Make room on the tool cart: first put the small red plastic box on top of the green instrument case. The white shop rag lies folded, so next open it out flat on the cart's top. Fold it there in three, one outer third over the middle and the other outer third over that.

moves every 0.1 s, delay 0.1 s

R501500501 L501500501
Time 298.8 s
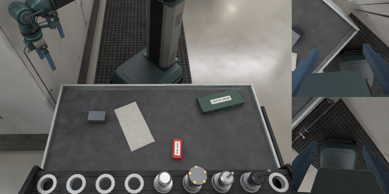C557 R394685460500600500429500570080e405623483 L393685412500600500429500571080e411623430

R503500498499499500500 L509500497500499500500
R508500493498497499500 L523500489500497500500
R512500488497496498500 L538500482500495500500
R515500485497495498500 L548500478500494500500
R517500483496495498500 L552500476500493500500
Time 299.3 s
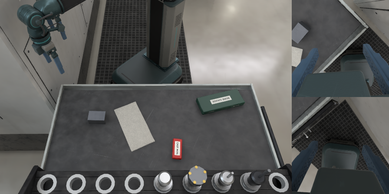C557 R398685455502600496425504566080e407623481 L408685404500600501425500566080e424623423

R517499483496494498500 L552500476499493500500
R516499483496494498500 L552500476499493500500
R516499483496494498500 L552499475500493500500
R516499483495495498500 L552500475500493500500
R516499483495495498500 L552500476500493500500
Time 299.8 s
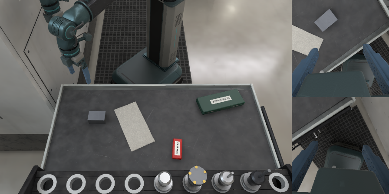C557 R407685445507599489419512557080e412623476 L436685389500600501416499555080e450623411

R516498484496494499500 L552500476500493499500
R517498484496494499500 L552499475499493499500
R517498484495494498500 L552500475499493500500
R516498484495495498500 L552500476500493500500
R516498483495495499500 L551500476500493499500
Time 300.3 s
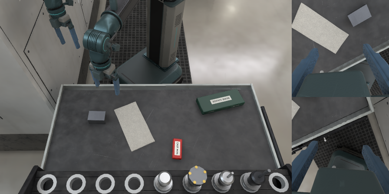C557 R416684435511598482413519546080e417623471 L465685375500600501410499543080e474623398

R516498483495494499500 L551500476499493499500
R516497484495494499500 L552500476499493500500
R516497484495495499500 L552500476500493500500
R516497484495495499500 L552500476500493500500
R516497483495494499500 L552500476500493500500
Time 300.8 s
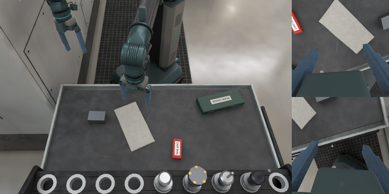C557 R425683424515595474409524535080e422623465 L493685360500600501405499530080e498623384

R516497484495494499500 L551499477499493499500
R516497484495495499500 L552499476499493499500
R516496484495495499500 L551499476500493500500
R516496484495495499500 L551499476500493500500
R514497487496496499500 L544499480500494500500
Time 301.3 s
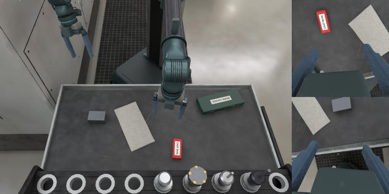C557 R433681414519593468407527523080e427623460 L522686345499600500401499517080e523623370

R511497490497497499500 L534499485499495499500
R506498495497498500500 L519499492499497499500
L507499498
hold
hold
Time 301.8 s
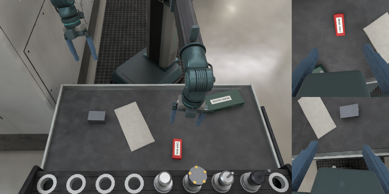C557 R436680411520591465406528519080e429623458 L531686340500600500401500512080e531623365

hold
R500500501
L500499502
R500500502 L499499503
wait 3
R500501502 L500501502
R500505502e499505499 L500504502e501505499
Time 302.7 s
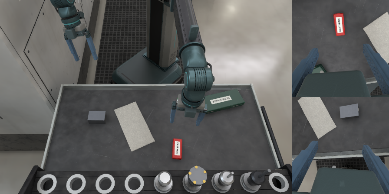C557 R436680411521591465406528519080e429623458 L531686340500600500401500512080e531623366

R499510502e499510499 L500509502e501510499
R500515501e499515499 L500514501e501515499
R500519501e500519499 L500519501e501519499
R500523502e500521498 L500523501e501521499
R500527502e501522497 L500526502e500522499
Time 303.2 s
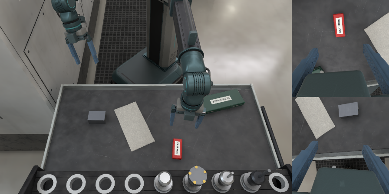C557 R436688411521591465406529519080e429632458 L531693340500600500401500512080e531632366

R500527502e501522496 L500527502e500522500
R500527501e500521497 L500527502e500521499
R500527501e500521497 L500528501e500521499
R500526501e500521498 L500527501e500521499
R500526502e500521499 L500527501e500521499
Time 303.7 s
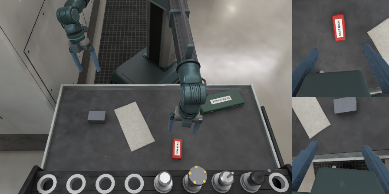C557 R436701411520592466406527520080e429644457 L531706340500600500401500512080e531644366

R500526502e499521499 L500527502e500521499
R500526501e499521499 L500527502e500521499
R500526501e499521498 L500527501e500521499
R500527501e500521498 L500528501e500521499
R500526502e500521498 L500527501e500521499
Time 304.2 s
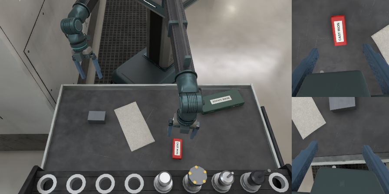C557 R436713411520592466406527520080e429657457 L531718340500600500401500512080e531657366

R500525502e499521499 L500527502e500521499
R500526501e499521498 L500527502e500521499
R500526501e500521498 L500527501e500521499
R500527501e500522498 L500528501e500522499
R500526501e500521498 L500527501e500521499
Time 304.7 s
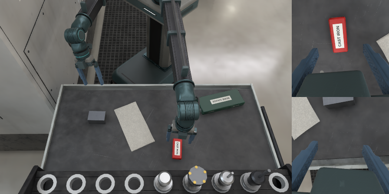C557 R436726411520592466406527520080e429669458 L531731340500600500401500512080e531669366

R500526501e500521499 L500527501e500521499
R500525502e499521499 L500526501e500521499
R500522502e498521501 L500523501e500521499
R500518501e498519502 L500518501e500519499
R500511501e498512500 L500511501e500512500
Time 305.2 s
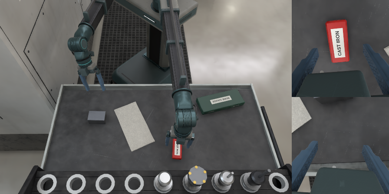C557 R436738411520591465406528519080e429681458 L531743340500600500401500512080e531681366

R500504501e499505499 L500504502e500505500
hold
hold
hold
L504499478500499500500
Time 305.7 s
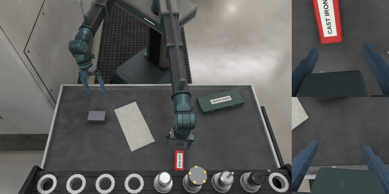C557 R436740411521591465406529519080e429683458 L531745340500600500401500512080e531683366

L508499459
L507500469500499500500
L502499491
hold
hold
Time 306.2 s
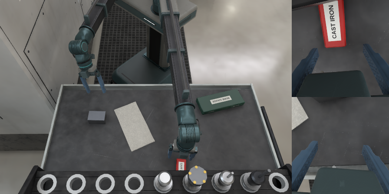C557 R436740411521591465406529519080e429683458 L533745328500600500401500511080e533683354

L503499493
L506499487500501500500
R500500501 L504499491
hold
hold
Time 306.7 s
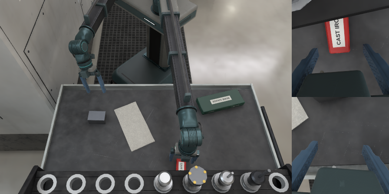C557 R436740411521591465406529519080e429683458 L535745324500600500401500512080e534683350

hold
L500500501
R500505502e499505499 L500504501e501505501
R500512502e499512499 L500511501e501512500
R500515501e499515499 L500515501e501515501
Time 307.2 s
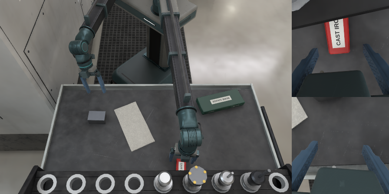C557 R436742412521591465406529519080e429685459 L535748324500600500401500512080e534685350

R500512501e499512498 L501511501e501512501
R500505501 L501504501
hold
hold
hold
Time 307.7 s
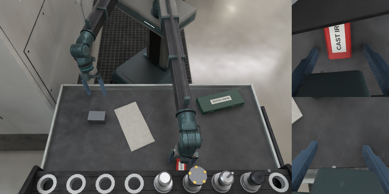C557 R436745411520591465406528519080e429688458 L535751324500600500401500512080e534688350

L500500501499500500478
hold
L500499501
hold
hold
hold
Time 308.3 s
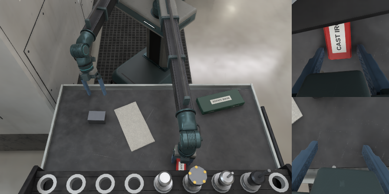C557 R436745411521591465406529519080e429688458 L535751324500600499401500512058e534688350

hold
R500497501 L500496501
R500490501e499491499 L500490501e501491499
R500482501e499483499 L500481501e501483500
R499477502e499479500 L500476502e501479500
R500477502e499478499 L500476502e501478500
R500482501e500482499 L500481501e500482499
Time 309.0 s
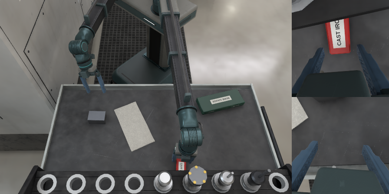C557 R436737411521591465406529519080e429679459 L535743324500600499401500512058e534679350

R500490501e500490498 L500490501e500490499
L500497501
hold
hold
R500500501 L500499501
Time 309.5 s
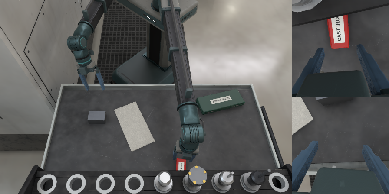C557 R436734411521591465406529519080e429677459 L535739324500600499401500512058e534677350

L500499501500500500522
hold
hold
hold
hold
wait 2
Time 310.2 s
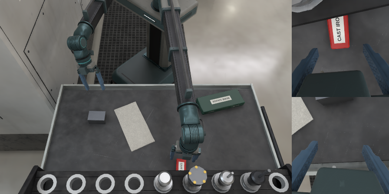C557 R436734411521591465406529519080e429677458 L535739324500600500401500512080e534677350

hold
R500501501 L500500501
R500506501e499506499 L500505501e501506500
R500513501e499513499 L500512501e501513500
R500516501e499517499 L500516501e501517500
R500514501e499514499 L500513501e501514500
hold
